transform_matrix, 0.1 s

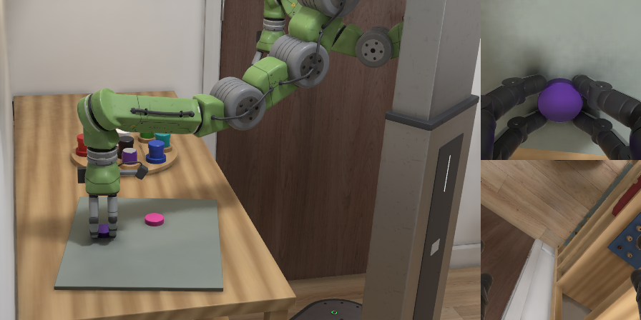R 410 -98 140, 0 0 -100, 0 100 0, 126, tips 18 -74 147, 18 74 147, -18 74 147, -18 -74 147. L 277 679 24, 0 0 -100, -72 69 0, 22, tips 19 18 147, 18 -20 147, -18 -20 147, -18 19 147. Base. Camera -798 1706 802, 54 -75 -39, -80 -60 5
right matrix: -1.000 0.000 -0.001 0.410 0.000 1.000 0.000 -0.098 0.001 0.000 -1.000 0.140; gripper: 0.126; thumb: 0.018 -0.074 0.147; index: 0.018 0.074 0.147; middle: -0.018 0.074 0.147; ring: -0.018 -0.074 0.147
left matrix: -0.691 -0.723 0.001 0.277 -0.723 0.691 0.001 0.679 -0.001 0.000 -1.000 0.024; gripper: 0.022; thumb: 0.019 0.018 0.147; index: 0.018 -0.020 0.147; middle: -0.018 -0.020 0.147; ring: -0.018 0.019 0.147
base: 0.000 0.000 0.000

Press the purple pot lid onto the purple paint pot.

right matrix: -1.000 0.000 -0.001 0.410 0.000 1.000 0.001 -0.096 0.001 0.001 -1.000 0.140
left matrix: -0.697 -0.717 -0.001 0.277 -0.717 0.697 0.000 0.678 0.001 0.001 -1.000 0.026; gripper: 0.002; thumb: 0.018 -0.004 0.137; index: 0.018 0.009 0.133; middle: -0.018 0.011 0.132; ring: -0.018 -0.011 0.132
